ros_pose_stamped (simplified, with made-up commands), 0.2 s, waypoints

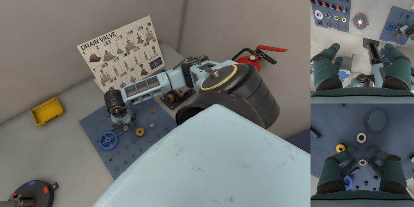R 388 -195 16, 4 -4 -100, -79 -62 0, 28, tips 19 -22 132, 19 22 131, -19 22 131, -19 -22 131. L 393 241 580, 0 0 -100, 0 -100 0, 100, tips 19 58 131, 19 -58 131, -19 -58 131, -19 58 131. Base. Head -52 58. Camera 95 -54 669, 33 -42 -85, -79 -61 0
right_pose: {position: {x: 0.3879, y: -0.1953, z: 0.0158}, orientation: {x: 0.898, y: -0.439, z: 0.025, w: 0.011}}
right_gripper: {position: 0.0282}
right_thumb: {thumb_x: 0.0186, thumb_y: -0.0223, thumb_z: 0.1315}
right_index: {index_x: 0.0186, index_y: 0.0221, index_z: 0.1313}
right_middle: {middle_x: -0.0186, middle_y: 0.0222, middle_z: 0.1308}
right_ring: {ring_x: -0.0186, ring_y: -0.0216, ring_z: 0.1309}
left_pose: {position: {x: 0.3934, y: 0.2405, z: 0.5802}, orientation: {x: 1.000, y: 0.001, z: -0.001, w: 0.000}}
left_gripper: {position: 0.1000}
left_thumb: {thumb_x: 0.0186, thumb_y: 0.0580, thumb_z: 0.1309}
left_index: {index_x: 0.0186, index_y: -0.0582, index_z: 0.1309}
left_middle: {middle_x: -0.0186, middle_y: -0.0582, middle_z: 0.1309}
left_ring: {ring_x: -0.0186, ring_y: 0.0580, ring_z: 0.1308}
base: {forward: 0.0000, left: 0.0000, turn_left: 0.000}
head: {pan: -0.910, tilt: 1.010}

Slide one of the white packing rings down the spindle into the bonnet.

right_pose: {position: {x: 0.3879, y: -0.1954, z: 0.0145}, orientation: {x: 0.898, y: -0.439, z: 0.026, w: 0.012}}
right_gripper: {position: 0.0127}
right_thumb: {thumb_x: 0.0186, thumb_y: -0.0134, thumb_z: 0.1309}
right_index: {index_x: 0.0186, index_y: 0.0138, index_z: 0.1309}
right_middle: {middle_x: -0.0186, middle_y: 0.0166, middle_z: 0.1308}
right_ring: {ring_x: -0.0186, ring_y: -0.0148, ring_z: 0.1310}
left_pose: {position: {x: 0.3939, y: 0.2396, z: 0.5803}, orientation: {x: 1.000, y: 0.000, z: -0.001, w: 0.000}}
left_gripper: {position: 0.0996}
left_thumb: {thumb_x: 0.0186, thumb_y: 0.0582, thumb_z: 0.1308}
left_index: {index_x: 0.0186, index_y: -0.0578, index_z: 0.1308}
left_middle: {middle_x: -0.0186, middle_y: -0.0578, middle_z: 0.1308}
left_ring: {ring_x: -0.0186, ring_y: 0.0576, ring_z: 0.1307}
base: {forward: 0.0004, left: 0.0000, turn_left: 0.000}
head: {pan: -0.900, tilt: 1.006}
